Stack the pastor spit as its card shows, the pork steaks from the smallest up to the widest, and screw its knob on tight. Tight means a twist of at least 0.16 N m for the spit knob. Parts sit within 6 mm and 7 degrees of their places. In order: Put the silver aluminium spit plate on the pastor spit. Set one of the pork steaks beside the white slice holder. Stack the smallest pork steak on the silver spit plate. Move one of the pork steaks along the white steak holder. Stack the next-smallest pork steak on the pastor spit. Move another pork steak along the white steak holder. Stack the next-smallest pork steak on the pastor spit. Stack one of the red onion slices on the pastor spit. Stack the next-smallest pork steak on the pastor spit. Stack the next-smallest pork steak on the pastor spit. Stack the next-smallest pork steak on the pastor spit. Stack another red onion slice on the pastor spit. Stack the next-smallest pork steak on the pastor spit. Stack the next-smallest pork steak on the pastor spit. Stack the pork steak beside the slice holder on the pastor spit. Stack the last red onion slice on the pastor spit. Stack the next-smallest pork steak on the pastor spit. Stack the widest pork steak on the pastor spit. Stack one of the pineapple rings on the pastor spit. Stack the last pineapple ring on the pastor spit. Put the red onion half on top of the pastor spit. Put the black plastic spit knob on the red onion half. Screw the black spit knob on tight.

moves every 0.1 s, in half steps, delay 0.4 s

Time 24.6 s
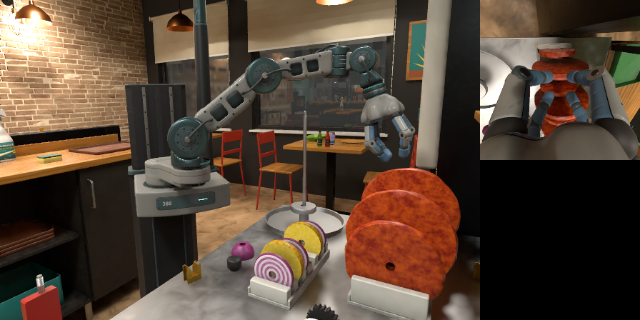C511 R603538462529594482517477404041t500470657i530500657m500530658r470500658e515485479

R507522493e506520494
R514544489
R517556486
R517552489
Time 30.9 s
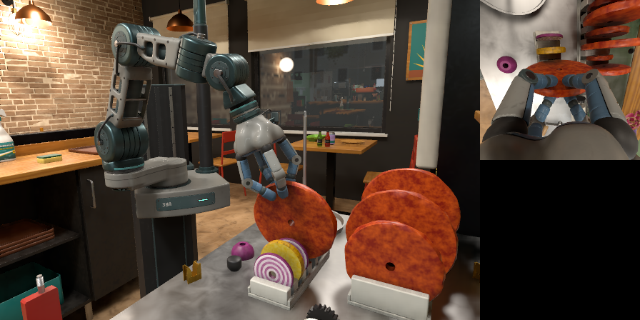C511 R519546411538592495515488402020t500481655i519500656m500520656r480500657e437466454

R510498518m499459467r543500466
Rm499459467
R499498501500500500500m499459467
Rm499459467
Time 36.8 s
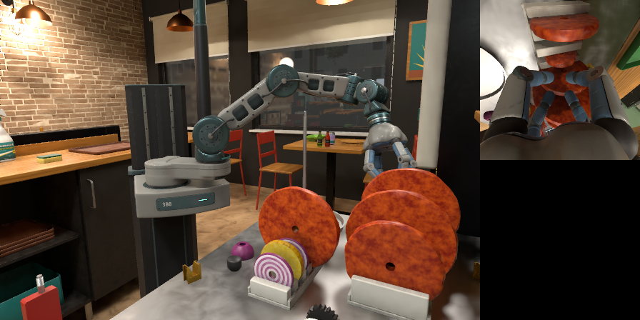C511 R600557452507588453513452413032t500473656i526500656m500524656r474500656e531488498

R513544490t500499501
R511536491m500502500
R510528493
R506516497
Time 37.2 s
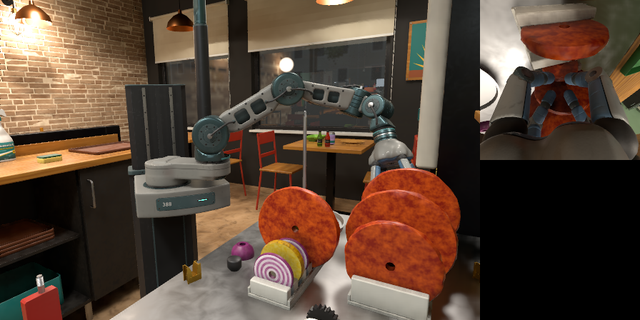C511 R603568450507588452513452413034t500473657i526500657m500525657r474500656e534493496

hold
hold
Rt500503501i495500500m500495500r505500500
hold
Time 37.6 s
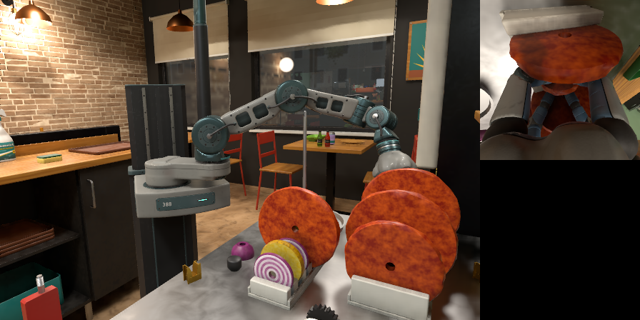C511 R605574449507588453512452413035t500474657i528500657m500528657r473500657e537499495

Rt500503501i495500500m500495500
Rt500499500i499500499m500499499r501500499
Rt500511494i482500491m500481491r519500491
Rt500522487i466500478m500465478r535500478
Rt500530481i457500468m500457468r544500468
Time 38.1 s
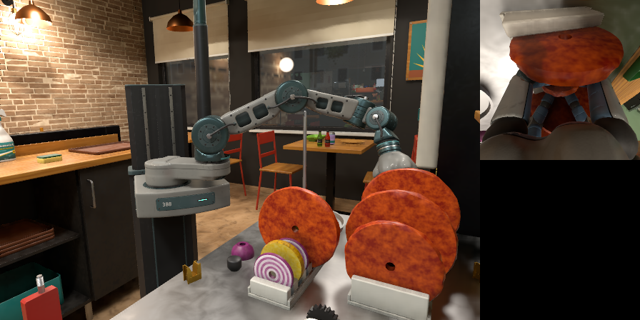C511 R605575449508588453513452413030t500477657i525500658m500525658r475500658e537499495

Rt500528482i458500469m500459469r542500469
R497496497
R494474500m500460470
R492448503
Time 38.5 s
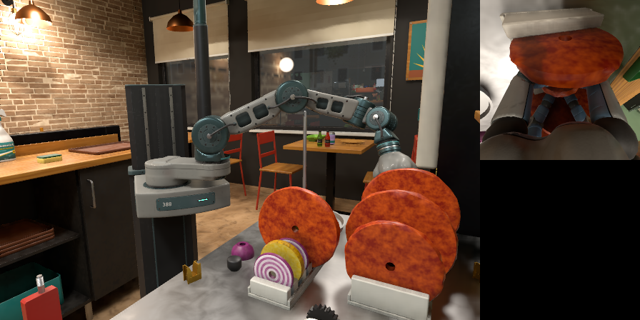C511 R606575449508588453513452413024t500479656i522500656m500522656r478500656e537499495

R487424507
R486412509500504500500
R495398523513508490500
R503390542525512477500
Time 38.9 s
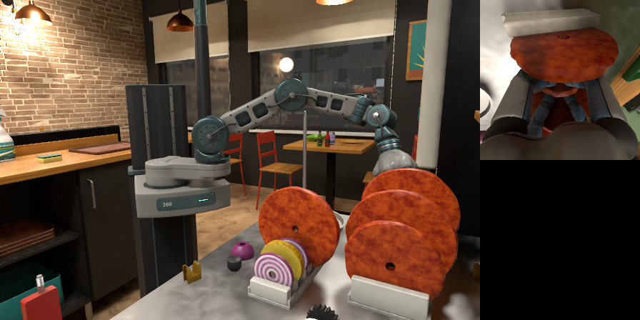C511 R606572449509588454513453413023t500480655i521500656m500521656r478500656e536498495

R506384548534512469500e429428458
R499388538538512464500i460499470m500461472r539499471e405428429
R483394523539510460500e383432408
R469398514539508460500
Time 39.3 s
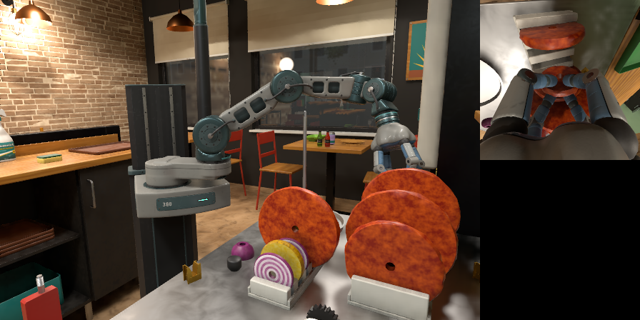C511 R605553453512591459508458409021t500480655i520500656m500520655r480500656e534492497

R448398505541504456500
R431400496542502451500
R407406490545498451500
R391416491545494451500
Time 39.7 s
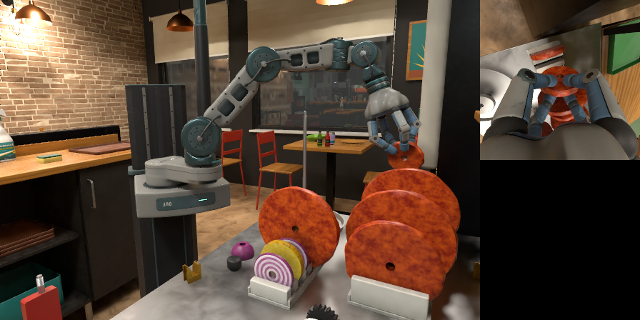C511 R604531460534592480492482402021t500480655i520500656m500520655r480500655e516477484

R380434497545492454500t500526484i460499470m500462472r539499471
R373448504545490457500
R370460515543488459500i460499470r539499472
R369472525545488460500i461499470r539499471
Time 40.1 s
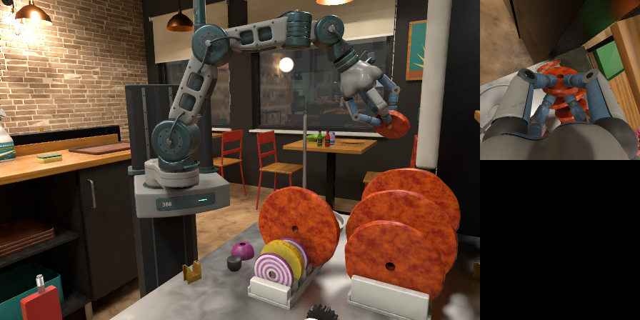C511 R590511459562578504489513401020t500481655i520500656m500520655r480500655e483466467

R372486539546490461500t500525485i461499470r539499471
R377498551546490464500i461499470r539499471
R393508560544492467500i461498470r538498472
R416516563539494471500i461498470r538498472
